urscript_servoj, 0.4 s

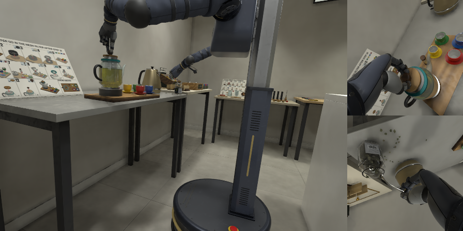R joints 71 86 -101 110 9 -36 -39, 528 -532 963, 72 -68 -14, 36 54 -76, 0, tips 14 43 124, 24 54 125, 6 54 125, -10 43 56, -22 42 51. L joints 65 37 -51 89 68 -74 0, 625 157 1050, 0 0 -100, -76 65 0, 20, tips 13 -29 124, 23 -63 125, 6 -65 125, -10 -43 56, -22 -41 51. Torso joints 745. Base. Camera -29 1023 931, 31 -93 -19, -94 -33 7
servoj([1.2325, 1.5079, -1.7637, 1.9171, 0.1557, -0.6321, -0.6786]) # right
rq_move(255) # right
set_thumb([0.014, 0.043, 0.124]) # right
set_index([0.024, 0.054, 0.125]) # right
set_middle([0.006, 0.054, 0.125]) # right
set_ring([-0.010, 0.043, 0.056]) # right
set_little([-0.022, 0.042, 0.051]) # right
servoj([1.1291, 0.6485, -0.8901, 1.5508, 1.1860, -1.2958, 0.0044]) # left
rq_move(201) # left
set_thumb([0.013, -0.029, 0.124]) # left
set_index([0.023, -0.063, 0.125]) # left
set_middle([0.006, -0.065, 0.125]) # left
set_ring([-0.010, -0.043, 0.056]) # left
set_little([-0.022, -0.041, 0.051]) # left
set_torso([0.745])
set_base([0.000, 0.000, 0.0000])

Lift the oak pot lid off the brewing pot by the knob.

servoj([1.1851, 1.5983, -1.7687, 1.9157, -0.2198, -0.4648, -0.2013]) # right
set_thumb([0.015, 0.059, 0.118]) # right
set_index([0.021, 0.046, 0.122]) # right
set_middle([0.005, 0.047, 0.122]) # right
set_little([-0.021, 0.042, 0.051]) # right
rq_move(242) # left
set_thumb([0.016, -0.048, 0.118]) # left
set_index([0.021, -0.056, 0.122]) # left
set_middle([0.006, -0.054, 0.120]) # left
set_ring([-0.010, -0.043, 0.055]) # left
set_little([-0.021, -0.041, 0.051]) # left
